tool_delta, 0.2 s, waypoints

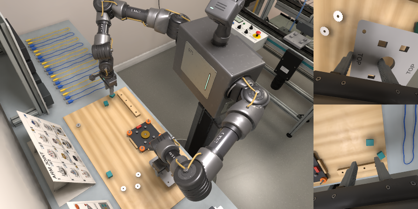R -199 1093 948, -1 100 0, -61 -1 79, 42. L 108 1158 502, -1 100 0, 80 1 61, 61. Base. Camera 1250, 5 79 62, 100 -7 0

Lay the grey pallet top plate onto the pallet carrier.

R500501501500500500500 L552504494500500500490 B500500500
